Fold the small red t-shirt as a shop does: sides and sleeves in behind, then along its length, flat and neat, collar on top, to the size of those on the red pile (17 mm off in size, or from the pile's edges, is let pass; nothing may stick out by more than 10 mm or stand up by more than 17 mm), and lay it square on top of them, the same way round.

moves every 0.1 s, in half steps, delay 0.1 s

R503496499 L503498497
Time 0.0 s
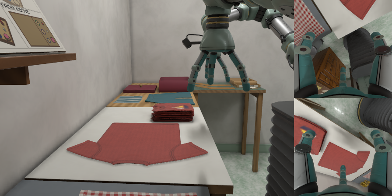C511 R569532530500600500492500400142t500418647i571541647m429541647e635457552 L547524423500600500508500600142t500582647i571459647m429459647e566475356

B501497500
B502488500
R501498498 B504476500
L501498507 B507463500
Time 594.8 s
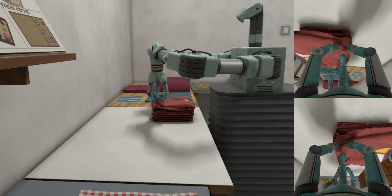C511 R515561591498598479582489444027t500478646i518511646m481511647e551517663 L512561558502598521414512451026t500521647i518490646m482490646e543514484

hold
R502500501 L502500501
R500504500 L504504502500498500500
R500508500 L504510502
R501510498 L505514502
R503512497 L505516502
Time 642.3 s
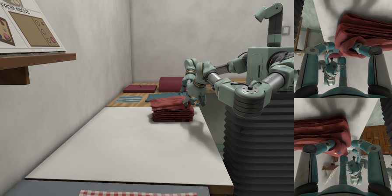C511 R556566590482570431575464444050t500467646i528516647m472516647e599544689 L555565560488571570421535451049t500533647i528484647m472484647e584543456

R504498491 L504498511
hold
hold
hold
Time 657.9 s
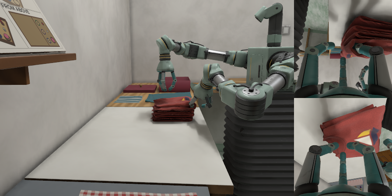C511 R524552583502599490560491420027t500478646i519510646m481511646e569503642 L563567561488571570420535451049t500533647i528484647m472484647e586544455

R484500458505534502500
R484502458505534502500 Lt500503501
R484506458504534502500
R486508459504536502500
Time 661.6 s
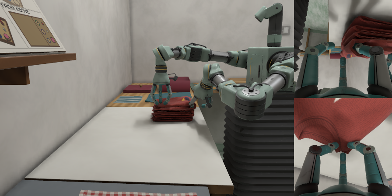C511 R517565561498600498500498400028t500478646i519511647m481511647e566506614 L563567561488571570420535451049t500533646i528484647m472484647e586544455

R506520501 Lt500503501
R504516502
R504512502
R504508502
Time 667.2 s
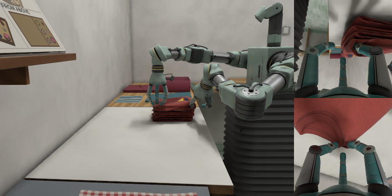C511 R512564559497600497501497400029t500478647i520511647m480511647e567508607 L563567561488571570420535451049t500533647i528484647m472484647e586544455

R508486506
R511488505
R509488504
R509490504
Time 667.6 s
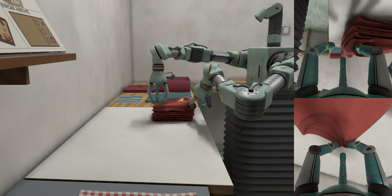C511 R513563559497600497501497400030t500477647i520511647m480511647e567506608 L562567561488571570420535451049t500533646i528484647m472484647e586544455

hold
hold
hold
hold
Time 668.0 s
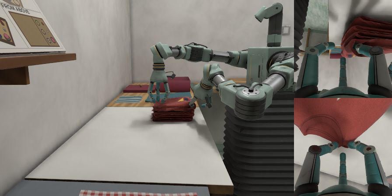C511 R513562559497600497501497400030t500477647i520512647m480511647e567506609 L563567561488571570420535451049t500533646i528484647m472484647e586544455

R505502504 Lt500503501
R506506505
R509510504500502500500
R509512504 Lt500502501
R510514502
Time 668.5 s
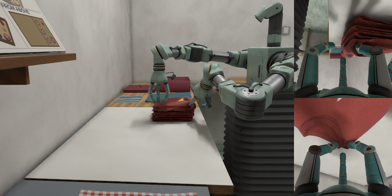C511 R514563560497600497500497400030t500477647i520512647m480511647e567506610 L563567561488571570420535451049t500533646i528484647m472484647e586544455

R507516503
R507518503
R507518503
R507518503
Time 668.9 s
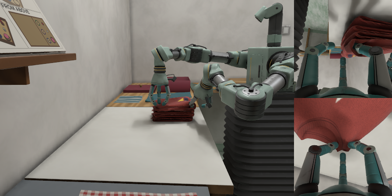C511 R515566560497600497500497400030t500477647i520512647m480511647e566508612 L562567561488571570420535451049t500533647i528484647m472484647e586544455

R507516503 L502500501
R507514503
R506510505
R505506504
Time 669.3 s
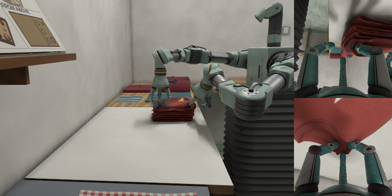C511 R515569560498600497500497400029t500477647i519511646m480511647e566509613 L563567561488571570420535451049t500533647i528484647m472484647e586544455

Lt500503501
hold
Ri503500501
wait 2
R502504501t500505500i498497501m505498500 Lt500502500
R502506501502498501500
R500506500t500505500i497497501m505497500
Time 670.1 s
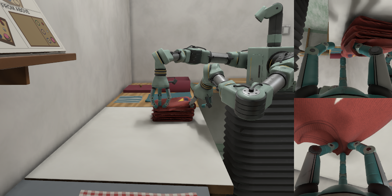C511 R515569560498600497500497400028t500478647i518511646m481511647e566510613 L563567561488571570420535451049t500533647i528484647m472484647e586544455

R497508501t500505500i497497501m505497500
R495508502t500505500i501500501m505497500
Rt500505500i501500500m505497500
R494510504t500506500m506497500
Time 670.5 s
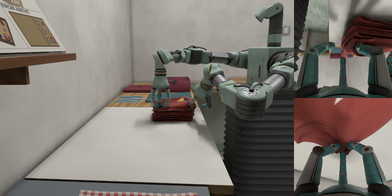C511 R515569560498600497501497400018t500484647i517509647m486508647e566510612 L563567561488571570420535451050t500534647i528484647m472484647e586544455

R492510503t500506499m506497499
R493510501t500506499i500501500m506496499
R493510501t500506499m506496499
R493510501t500505500i499501500m506497499 Lt500501501
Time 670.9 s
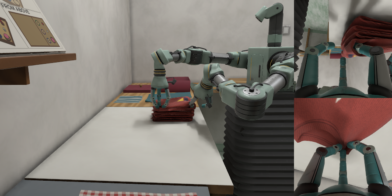C511 R514569560498600497501497400012t500490647i520510646m492505647e566510610 L563567561488571570420535451050t500534647i528484647m472484647e586544455

R493510501t500501500i500502501m506496499
R493510501t500500499m507495498 Lt500500501
R493510501t500510495i489496497m513492492
Rt500519490i478490490m522486483
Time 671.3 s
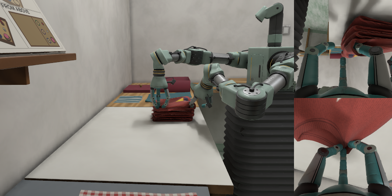C511 R513569560498600498501498400011t500490647i522510646m494504649e566511609 L563567561488571570420535451050t500534647i528484647m472484647e586544455

Rt500525485i471486483m528482474 Lt500500499
Ri478488486
hold
Rm524482477
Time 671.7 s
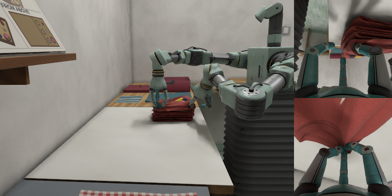C511 R512570560498600498501498400000t500497645i513506643m499505646e566511608 L562567561488571570420535451049t500532646i528484647m472484647e586544455

Lt500501501
Lt500501501
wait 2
R502504501
R501502498498500499500
R500498500
R500494500 Lt500502500
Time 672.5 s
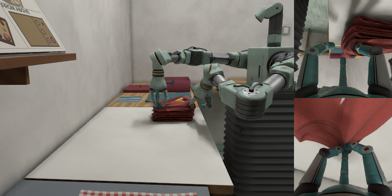C511 R512570559498600498501498400000t500497645i513505643m501507646e567511608 L562567561488571570420535451049t500533647i528484647m472484647e586544455

R499490502
R499486502
R501486503
R501486503
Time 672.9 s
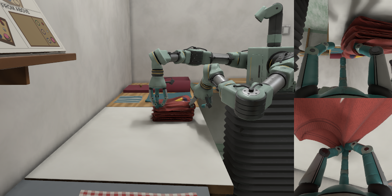C511 R512569559498600497501497400000t500497645i514505643m501507646e567511607 L562567561488571570420535451049t500533646i528484647m472484647e586544455

hold
hold
hold
hold
hold
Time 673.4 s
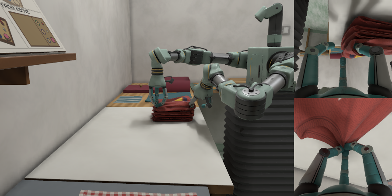C511 R512568559498600497501497400000t500497645i513505643m502507646e567510607 L562567561488571570420535451049t500533646i528484647m472484647e586544455

hold
R503494503 Lt500501501
R500490504
R498488505499502502500
R494490504
R494494504
R492496503500500500500
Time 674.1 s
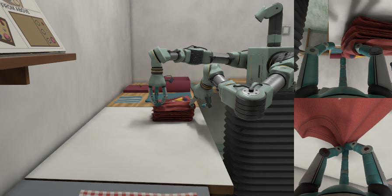C511 R511567560497600497500497400000t500497645i513505643m502507646e567510607 L562567561488571570420535451049t500533647i528484647m472484647e586544455

R494498504
R495498502
Lt500502500
hold
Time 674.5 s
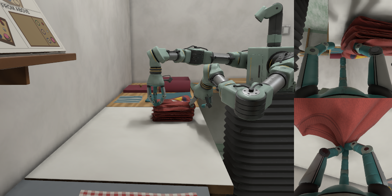C511 R509567560498600497500497400000t500497645i514505643m502507646e567510604 L562567561488571570420535451049t500533647i528484647m472484647e586544455

hold
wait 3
R505496504t500518488i480492488m522480478
Rt500510493i485495493m513485486
R505496504502500501500t500493499i497502500m495496496
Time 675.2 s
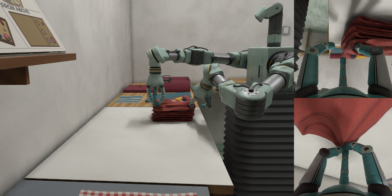C511 R509566560498600497500497400001t500497645i514505643m502507646e567510604 L562567561488571570420535451049t500533646i528484647m472484647e586544455

R505496504t500488501i505506504m481504501
R505496502t500482502i507508504m477506502 Lt500501501
Rt500486502m482506503
R507496503i504503501m492503501 Lt500502501
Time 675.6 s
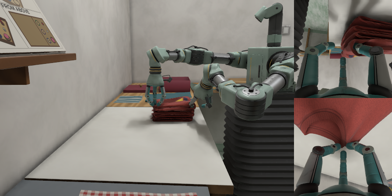C511 R509566560497600498500498400022t500482646i518510646m485509646e567510604 L562567561488571570420535451049t500533646i528484647m472484647e586544455

hold
hold
R505496502
hold
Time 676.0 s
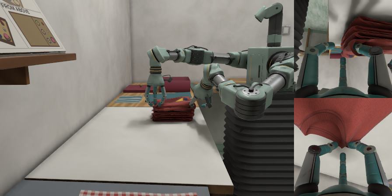C511 R509566560497600498500498400030t500477646i520512647m480511646e567510604 L562567561488571570420535451049t500533647i528484647m472484647e586544455

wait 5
R504494502
R504488502498498499500
R504484502
R504480502 Lt500503500
R505478502
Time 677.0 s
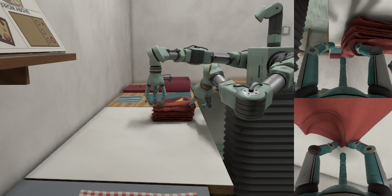C511 R509565560498600498501498400030t500477646i520512647m480511646e567509604 L562567561488571570420535451049t500533647i528484647m472484647e586544455

R506478505
R511478509
R514480513e500484520 Lt500502501
R518482514
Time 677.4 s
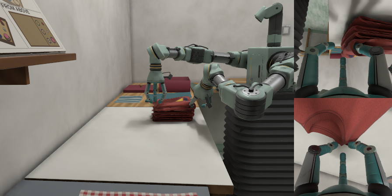C511 R510562560498600497501497400030t500477646i520512647m480511646e567507606 L563567561488571570420535451049t500533646i528484647m472484647e586544455

R519486515
R521488516
R520492513
R515494511
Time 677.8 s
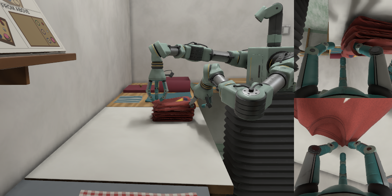C511 R512560562498600497501497400030t500477646i520512647m480511646e567504611 L563567561488571570420535451049t500533647i528484647m472484647e586544455

hold
hold
hold
hold
R505492509497498501500t500491500i508504500m492505500 L499500497
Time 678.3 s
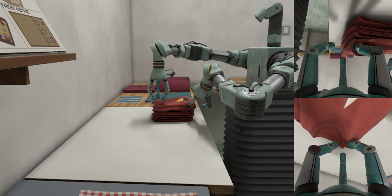C511 R513560563498600497501497400030t500477646i520512647m480511646e567504613 L563567561488571570420535451049t500533647i528484647m472484647e586544455

R507488514497494503500t500483500i515508500m485509500 L496498494
R508484521495488502500t500485500 L494496489501500498500
R511482525495484502500 L493494486
R511482529493482501500i503502500 L490494483
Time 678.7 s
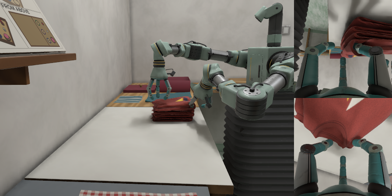C511 R514558565497600496504496400060t500461647i533519647m468519646e567503616 L562567560489571570420535451049t500533647i528484647m472484647e586544454

R513480530490480502500 L491492481
R515482535490478502500 L490492478
R517482536490476502500 L488492477
R520484539490474502500 L485492474
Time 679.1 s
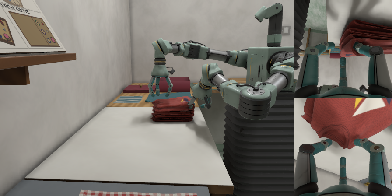C511 R515556569497600491515491402064t500460646i534520647m465520646e567503624 L560567557489571570420536451050t500534647i528484647m472484647e588543452

R519484541488472501500 L485492474t500500501
R522486545488472501500 L484492471t500499500
R523490547488470503500 L483492470t500498499
R524494550485470504500 L479494473497502501500
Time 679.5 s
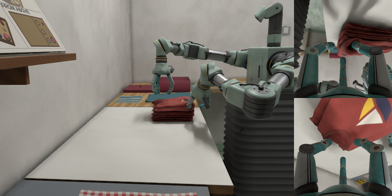C511 R518554576497599484531486406064t500460646i534520647m465520646e568504637 L557566552489570570420536451050t500534647i528484647m472484647e591542448

R527498553483470508500 L477494477497504501500
R528500554483472510500 L473496481496506500500
R529502557483472510500 L469498486494508499500
R531504558483472510500 L465500489492510499500
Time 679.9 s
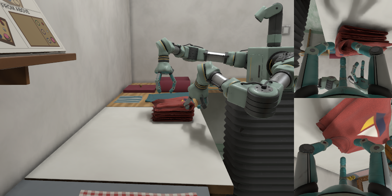C511 R522554582496597476544480412064t500460646i534520647m465520646e569508647 L554565548490571569419535452049t500533646i528484647m472484647e592541447

R531504558481470509500 L463500490492510499500
R532504556481470509500 L462500492491510500500
R533504554481470509500 L460502495491510500500
R533506550483472510500 L461500498491510500500
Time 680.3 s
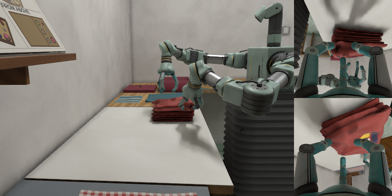C511 R526555591496594466558475423064t500460646i534520647m465520646e574514661 L548566547494574567417534455049t500533646i528484647m472484647e589539450

R531508544483472510500 L463500499491510500500
R529510539483474510500 L465498500492510499500
R528512535483476510500 L468498499494508499500
R528518530483478510500 L467498501494508499500
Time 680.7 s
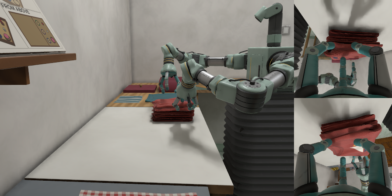C511 R530556597497590457570471435064t500460646i534520647m465520646e579520671 L542566546498577564415532458049t500533646i528484647m472484647e585538454

R527522527484480511500 L470500500493508501500
R526528525484480511500 L471498500493508501500
R523530521484482511500 L473498501
R522532519485484509500 L475498502496506500500
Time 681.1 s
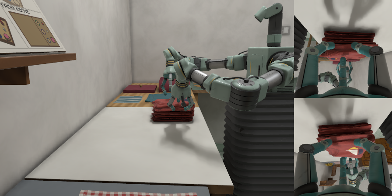C511 R534560601497586449578470445064t500460646i534520647m465520646e584527678 L537567546501579561413531461049t500533646i528484647m472484647e581537457

R519530515487486510500 L479498504497506501500
R518528513490488509500 L481498503496506500500
R516524509490488507500 L484496502
R513516506 L489496500497504501500
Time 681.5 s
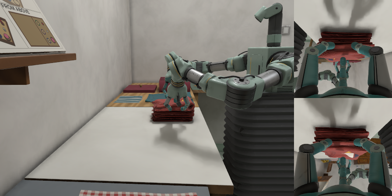C511 R537565603497582443584471454064t500460646i534520647m465520646e589536682 L533567547503581559412530463049t500533646i528484647m472484647e578536461

hold
L500498500
L502498501500500500500
hold
hold
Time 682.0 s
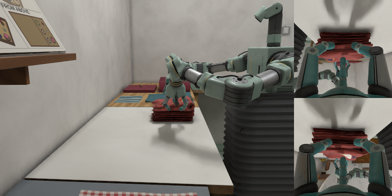C511 R538566604498581441585470457064t500460646i534520647m465520646e590537683 L532567547503581559412530464049t500533646i528484647m472484647e577536462

hold
hold
R501498498
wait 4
R503492497502500501500t500508500i493496500m507496500 L505490498497500501500t500492500i493504500m507504500
R506486496504500502500t500512500i489494500m510494500 L510484498t500498500i497502499m503502499
R511478494506500501500t500512500i489494500m510494500 L513478499495500502500t500491497i488507495m513507495
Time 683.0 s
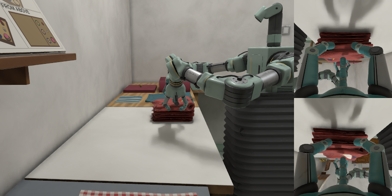C511 R538566604498581441585471457061t500461647i533519647m466519646e590537683 L533567547503581559412530464047t500531646i527484647m473484647e577536462

R513474495508500501500t500511500i490494500m510494500 L515476500493500501500t500495500i496503500m504502500
R516472494509500500500t500503499i496497498m504498499 L516472503491500500500t500497501i498501501
R517472492511500500500t500510496i487492494m513493495 L517472506489500500500t500499502i500500503m500500503
R517472492512500499500t500501500i499500500m501499500 L520470509488500501500t500497499i496502499m504502499
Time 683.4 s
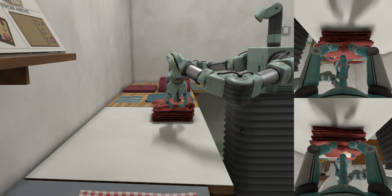C511 R539563603498583445585473455033t500475646i521512646m478513646e589533683 L535563546503583555411528463032t500524646i520488646m480488646e577531462

R517474490512500499500t500508498i491495497m509495497 L523474508487500501500t500487495i485509493m515509493
R518478488513500499500t500498502i503502503m498501503 L525476509487500501500t500496499i496502498m504503498
R522482486513500499500t500503499i495497498m505497498 L524482511487500501500t500494498i492504497m508505497
R523488484515500500500t500509496i488493494m513493494 L525488513487500501500t500506503i508495504m492495504
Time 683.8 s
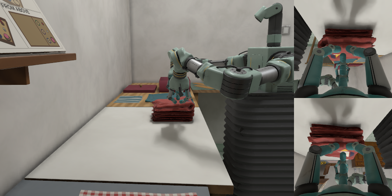C511 R541560602498586449585475454020t500481645i515508644m485509644e588529682 L537560547502586550411525461012t500516644i511494642m489494643e576528463

R523492484515500500500t500498501i503502501m497502501 L527492514487500501500
R522496481515500500500i507504504 L528494517485500500500
R522496481515500500500i510506505 L528496517484500502500
R521498478513500499500 L527496519484500502500
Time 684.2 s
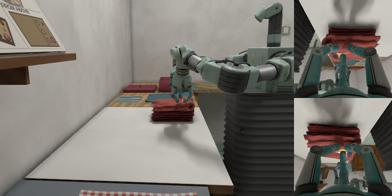C511 R545559599498590457585479452023t500479646i516509646m484510645e585525679 L541559550502590543411522459026t500521646i518489646m482489646e573523465

R521498478513500499500 L527498519486500502500
R520500476513498499500 L527498519487500501500
R519498478513500499500 L527500519487500501500
R518498475513500499500 L524500520487500501500
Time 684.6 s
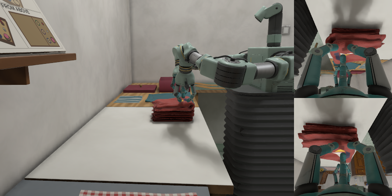C511 R547559597498593463585482451028t500478646i519511646m481511646e583522677 L545559552501593537411518458028t500522647i519489646m481489647e572520468

R517500477512500499500 L524500520487500501500
R516500479511500500500 L520500518488500501500
R513500480509500500500 L519500517491500500500
R513500482509500500500 L518502514491500500500
